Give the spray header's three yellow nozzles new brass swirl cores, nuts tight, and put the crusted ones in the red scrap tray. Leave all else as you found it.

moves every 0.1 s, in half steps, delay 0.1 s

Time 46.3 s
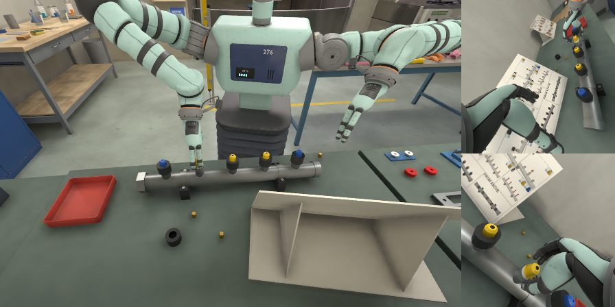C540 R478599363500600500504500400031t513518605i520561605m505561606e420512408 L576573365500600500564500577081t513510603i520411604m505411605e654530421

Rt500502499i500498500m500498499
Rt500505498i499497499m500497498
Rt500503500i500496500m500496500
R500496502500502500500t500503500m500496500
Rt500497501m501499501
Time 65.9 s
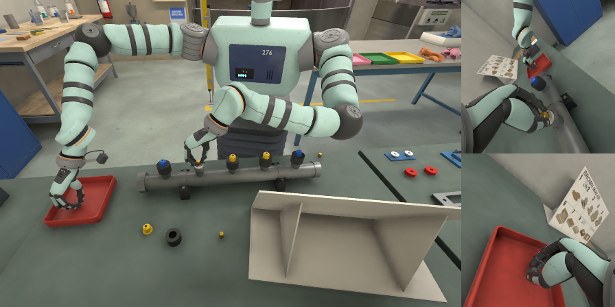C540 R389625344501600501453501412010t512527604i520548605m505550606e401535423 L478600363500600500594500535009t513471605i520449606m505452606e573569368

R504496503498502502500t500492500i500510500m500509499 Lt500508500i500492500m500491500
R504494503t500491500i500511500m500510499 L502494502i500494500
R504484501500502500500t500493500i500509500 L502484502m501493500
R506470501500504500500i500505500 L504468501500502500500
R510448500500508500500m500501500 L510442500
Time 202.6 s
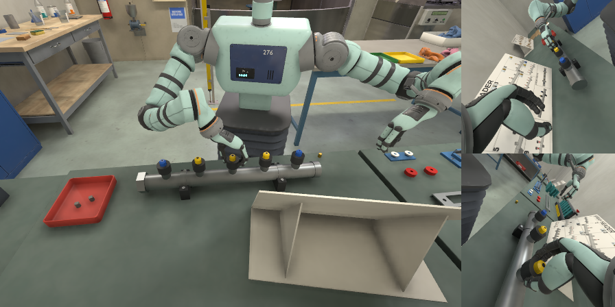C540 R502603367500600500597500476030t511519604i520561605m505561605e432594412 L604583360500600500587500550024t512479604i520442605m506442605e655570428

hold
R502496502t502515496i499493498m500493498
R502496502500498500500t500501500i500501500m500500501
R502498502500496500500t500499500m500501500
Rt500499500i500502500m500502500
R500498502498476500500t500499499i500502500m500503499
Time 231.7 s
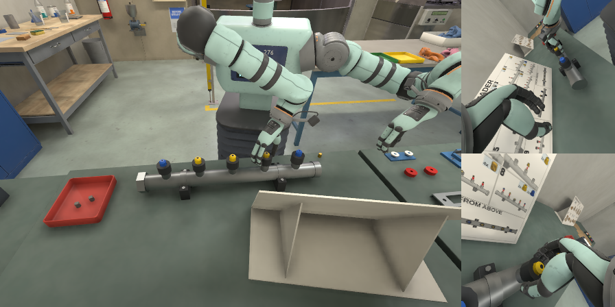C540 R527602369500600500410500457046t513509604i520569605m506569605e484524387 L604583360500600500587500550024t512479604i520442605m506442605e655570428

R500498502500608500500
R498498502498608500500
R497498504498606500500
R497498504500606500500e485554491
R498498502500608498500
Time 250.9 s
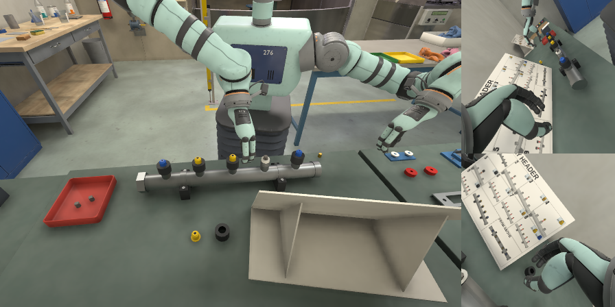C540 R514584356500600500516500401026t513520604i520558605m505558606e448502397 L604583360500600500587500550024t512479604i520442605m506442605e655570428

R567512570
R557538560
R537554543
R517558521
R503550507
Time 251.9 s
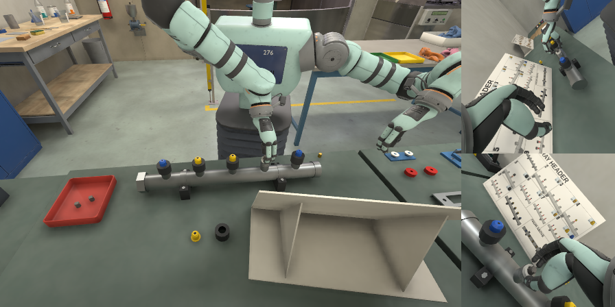C540 R527600369500600500516500401026t513520604i520558605m505558606e465510390 L604583360500600500587500550024t512479604i520442605m506442605e655570428

hold
Rt500504500i500496500m500494499 L491504519500514500500
R500496502 L481514539500528500500
R500496502i500496500 L472524560500532500500e494528521
R500498502500502500500t500503500i500496500m500495500 L465530575500532500500e493534531
Rt500503500i500496500 L462534583500532500500e492532537
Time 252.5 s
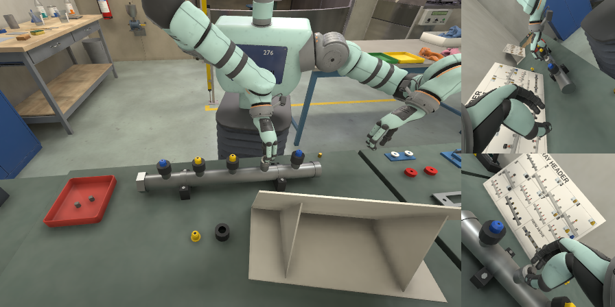C540 R528600369500600500516500401017t513524604i520554605m505553605e465510390 L600588370500600500595500532024t512479604i520442605m506442605e654576433

R498496502i500496500m500496500 L462536583500534500500e491530539
R498496502t500503500i500495500m500495500 L462538583502534500500e489530539
R498496502500502500500t500503500i500495500 L462542581502534500500e485532538
Rt500503500i500495500m500496500 L465552573502532500500e481538539
Rt500499500i500495500m500501500 L470562568502532500500e477538541
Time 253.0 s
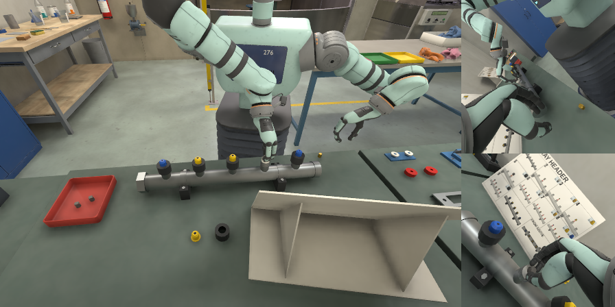C540 R527600369500600500514500401008t513527604i520548605m505547606e465510390 L590599391500600499600500502024t512479604i520442605m506442605e650585445

Ri500495500 L477568553502534500500e472542532
R500498502498502500500t500503499i500499499m500498499 L482568535500534500500
Rt500508498i499498498m500495498 L489552518500532500500
R498494502 L496534510500530498500
R498482502500502500500i499498499 L499516504500520498500
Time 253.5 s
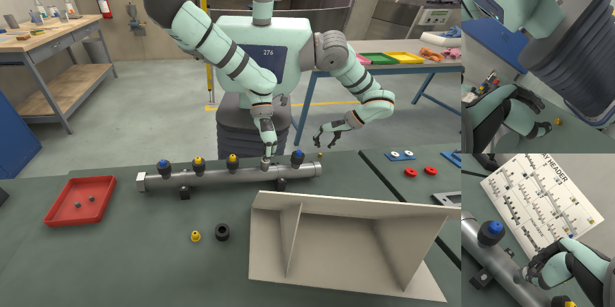C540 R528600369500600500513500401006t513527604i520545605m505547605e465510390 L585616401499600500596501471024t512479604i520442605m506442605e645593449

R497466504500504500500t500507498
R489436502500506500500
R473418502500508500500
R440436498500510500500t500508498i499497499m500495498
R408466493500510500500t500509498m500494498
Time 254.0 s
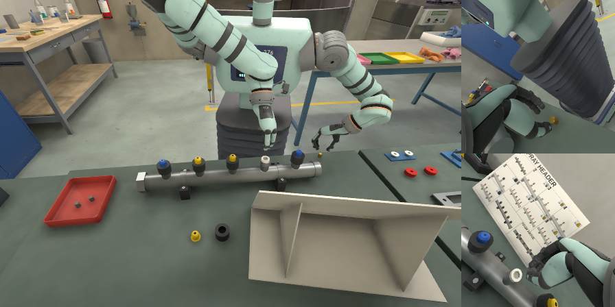C540 R523586369500600500508499400005t513528604i520545605m505547605e457500397 L585618402500600500594500466024t512479604i520442605m506442605e645593448

R392486490500512500500t500510497i499496498m500494497
R388496489502512500500
R388498489502510502500
R390498490500510502500
R390498492500512502500
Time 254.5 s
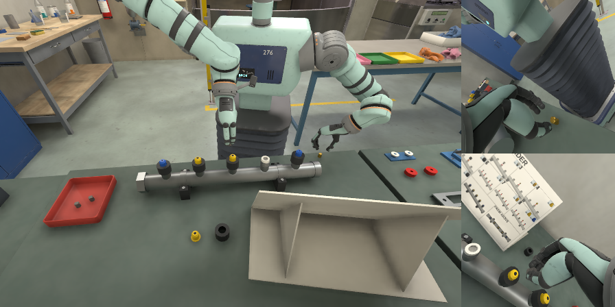C540 R494584365500600500498500400005t513528604i519545604m506547605e432499407 L585618402500600500594500466024t512479604i520442605m506442605e645593448

R390498492500512500500
R390498490500512500500i500497499m499493497
R390498490500512502500e439512561
R390498490500510502500e445512564
R392496490500510502500e447520562
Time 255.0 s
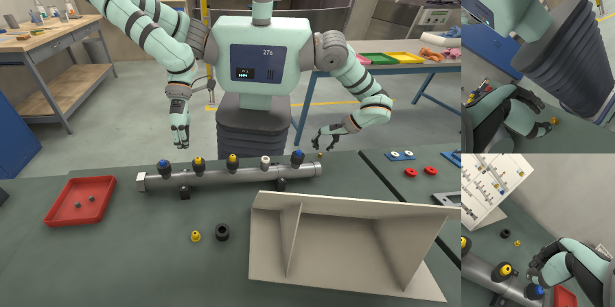C540 R464584362501600500487500401005t513528604i520545604m505547605e412503425 L585618402500600500594500466024t512479604i520442605m506442605e645593448

R392496490500512502500e447534560
R390498490500512500500e454536559
R390498490500512500500e460538556
R392496490500512502500
R392496490500510502500
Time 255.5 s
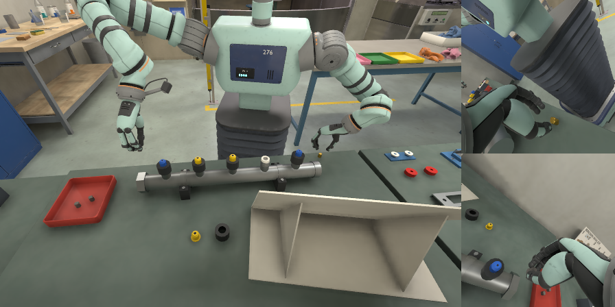C540 R434584359501600500477501403005t513528604i520545604m505547605e400513441 L585618402500600500594500466024t512479604i520442605m506442605e645593448

R392498490500510502500i499498499
R392500490500512502500
R394504490498512502500
R398518489498512502500
R404536490500510502500
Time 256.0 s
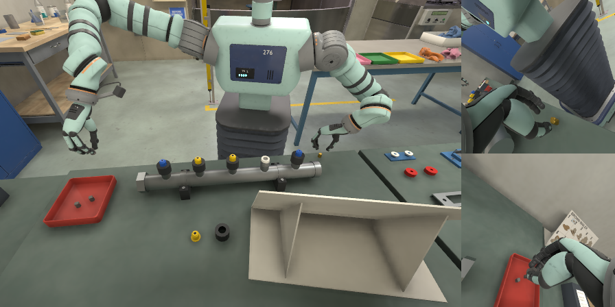C540 R404585356500600500467500406005t513529604i520545604m505547605e397517447 L585618402500600500594500466024t512479604i520442605m506442605e645593448

R422560493500510500500
R442582494500512500500
R466596496500512502500
R486602500498510502500
R498596502498510502500
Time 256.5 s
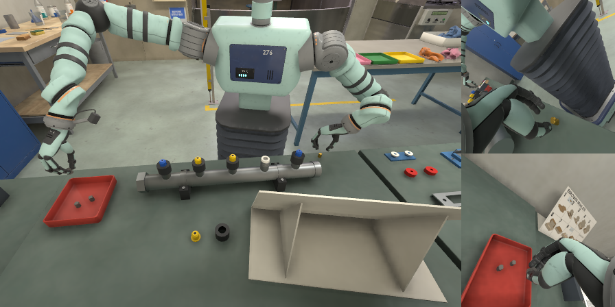C540 R387607354500600501458501409005t513529604i520545604m505547605e397525438 L585618402500600500594500466024t512479604i520442605m506442605e645593448

R504584501498512500500
R506562501498512500500
R506538501500510500500t499509497i500498500m499492496
R504516503
hold
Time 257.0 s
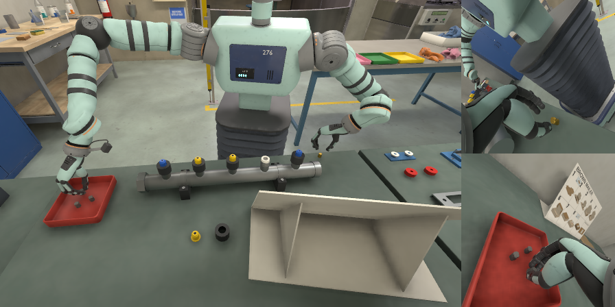C540 R387624354500600500449501414005t513529604i520545605m505547605e397533432 L585618402500600500594500466024t512479604i520442605m506442605e645593448

hold
hold
R502498500
hold
L502498500
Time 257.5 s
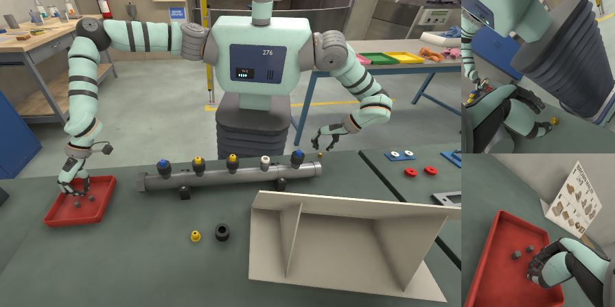C540 R387625354500600500449500414004t513529604i520545605m504546605e397533431 L585618402500600500594500466024t512479604i520442605m506442605e645593448

hold
L502498500
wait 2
L500516502
L500534502e477528516
L501534504
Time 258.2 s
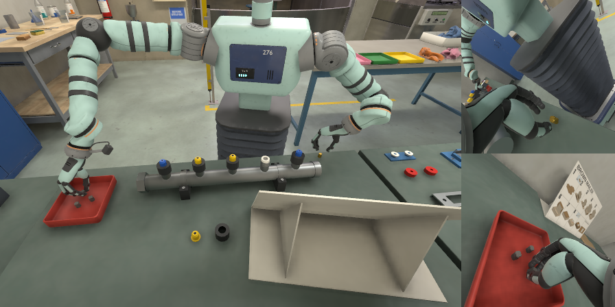C540 R387625354500600500449500414004t513529604i520545605m504547605e397533431 L585621401500600500594500466024t512479604i520442605m506442605e643596450

L499526504
L500514502
Rt498509497 L502504502
hold
hold
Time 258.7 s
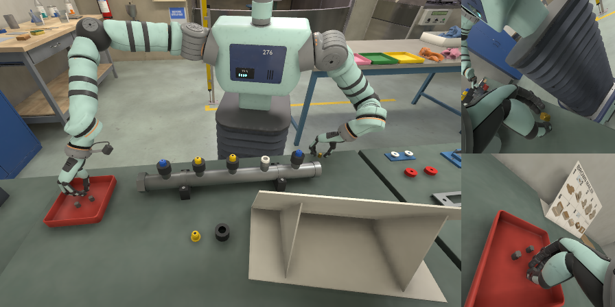C540 R387625354500600500449500414004t513529604i520545605m504547605e397533431 L585626402500600500594500466024t512479604i520442605m506442605e641598452

Lt501498500i500503500m500503500
L500496500500498500500t501496500i500505500m500506500
Li500505500
Lt500496501i500505500m500506500
L502498502i500505500m500506500
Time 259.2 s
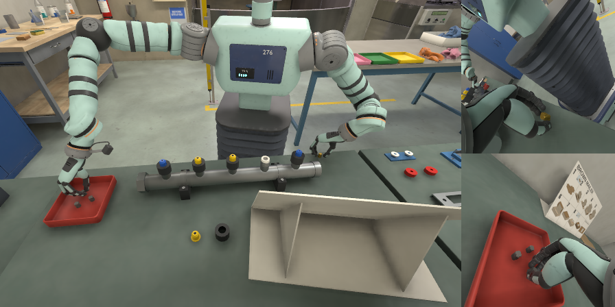C540 R387625354500600500449500414004t513529604i520545605m504547605e397533431 L585626402500600500594500467016t513476604i520447605m506448606e641598452

L502498502500498500500t500496500i500505500m500506500
Lt500494500i500506500m500506500
Lt500494500i500506500m500506500
Lt500498499i500502499m500502499
Lt500494498i499503499m499503498
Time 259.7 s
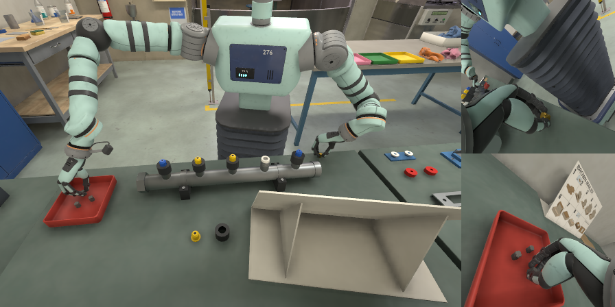C540 R387625354500600500449500414004t513529604i520545605m504547605e397533431 L585626402500600500595500467006t513473606i521453606m506455607e641598452

L502498502500498500500t501490496i498504498m499504497
Lt501487496i498505498m499505497
Rt498509497i499499499m500491495 Lt501489496
L500494500t501489496i498508497m500505498
L500476500500502500500
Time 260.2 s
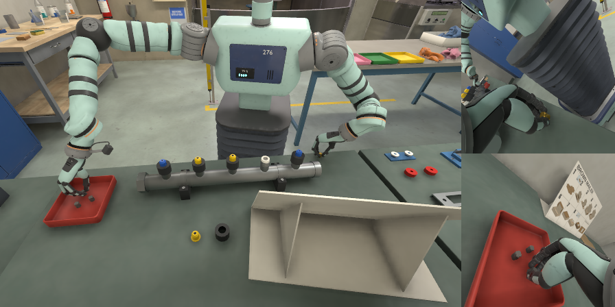C540 R387625354500600500449500414004t513529604i520545605m504546605e397533431 L585626402500600500595500468004t513471604i520452606m505455605e641598452

L500454502500504500500t501489497
L502424502498504500500e537458464
L502402500e542444454
L496402499
L492410497502500502500e547398447
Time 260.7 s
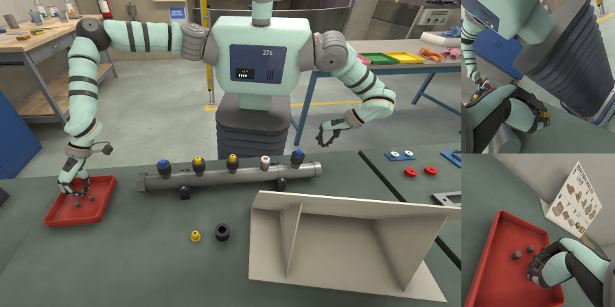C540 R388625354500600500449500414004t513529604i520545604m504546605e397533431 L585608401501600499594499466004t513471604i520452606m506456605e651585442

L479414490e553346438
L459416479e530354416
L437428465e496400392
L422450456e474442380
L413470449e458486375
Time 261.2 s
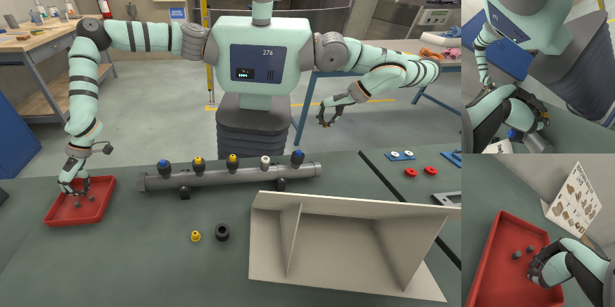C540 R388625354500600500449500414004t513529604i520545604m504546605e397533431 L574587395501600500594499466004t513471605i520452606m506456605e655554417

L408484446e436528372
L403492447e419544377
L401496449e409542389
L401496449e406534405
L401496449e402528419
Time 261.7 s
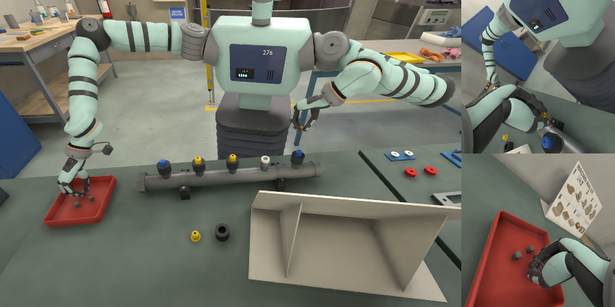C540 R388625354500600500449500414004t513529604i520545604m504546605e397533431 L548584381501600501594500466004t513471605i520452606m506456605e633562386

L407506450e405526435
L420530456
Rt497509497m501492496 L442548470
L472548487
L492536497
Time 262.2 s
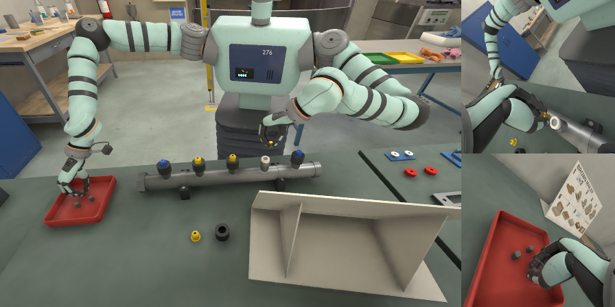C540 R387625354500600500449500414005t513528604i520545604m505547605e397533432 L528592369501600501594500466004t513471605i520452606m506456605e616570376

hold
L502502502
hold
hold
hold
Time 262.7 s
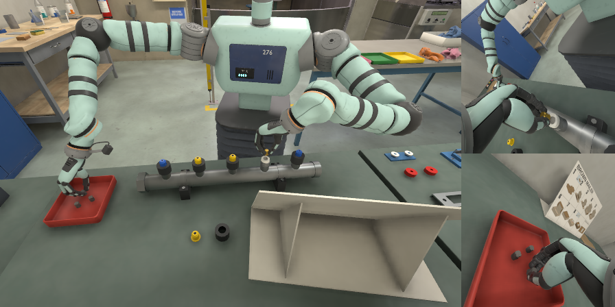C540 R387625354500600500449500414005t511528604i520545604m506547605e397533432 L527595369500600500594500466004t513471605i520452606m506456605e616572377

hold
Lt500489496m499503498
Rt500510497
hold
hold
L502506500
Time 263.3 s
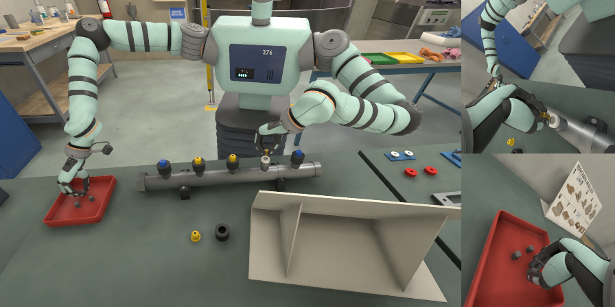C540 R387625354500600500449500414005t512528604i520545604m506547605e397533432 L527595369500600500594500466004t512470604i520452606m505455605e616572377

L500514500
L500514500
L502512502
L502510502
L502506502
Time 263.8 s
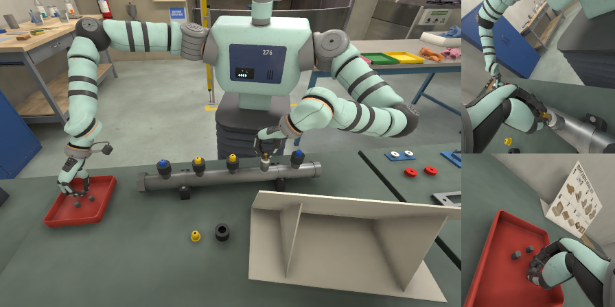C540 R387625354500600500449500414005t512528604i520545604m506547605e397533432 L527599369500600500594500466004t512470604i520452606m505455605e615575378

Rt501510497 L502502502
hold
hold
L502500500
L502502500
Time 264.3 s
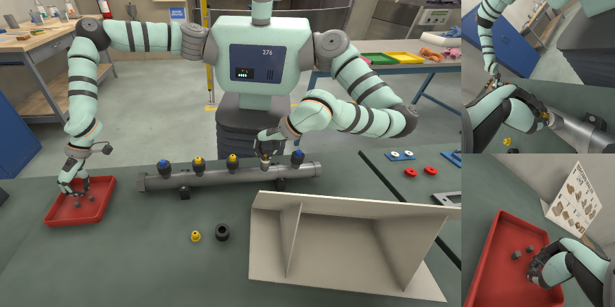C540 R387625354500600500449500414005t513528604i520545604m506547605e397533432 L527600369500600500594500466004t512470604i520452606m505456605e615575378

hold
hold
Rt500505499i500499500m499496498 Lt501495499i499504499m500502500
Rt499500500i500499500m500499500 Lt500499500i500499500m500500501
Rt500499500i500501500m500501500 Lt500501500m500499500
Rt500499500i500502500m500502500 L502500502500498500500t500501500i500498500m500498500
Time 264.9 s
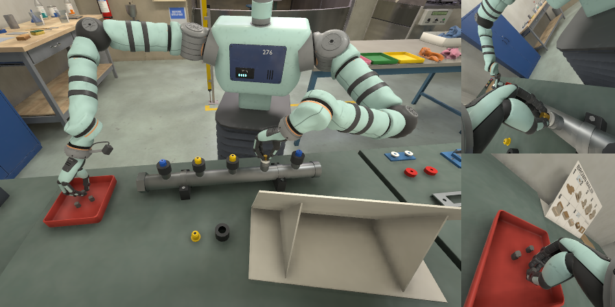C540 R387625354500600500449500414007t512527604i520545605m506547605e397533431 L527600369500600500594500466005t512472605i520452606m505455606e615575378

R502496502500498500500t500498500i500503500m500503500 Lt500502499i500497500m500497499
Rt500498500i500504500m500503500 Lt500502499i500496500m500496499
Rt500492500i500511501m500511500 Lt501508500i500488500m500487500
R502494502t500492500i500512501m500511500 L502496500500498500500t501514500i501481499m500483500
R502484500t500495500 L502484500500496500500t501517501i500481500m500481501
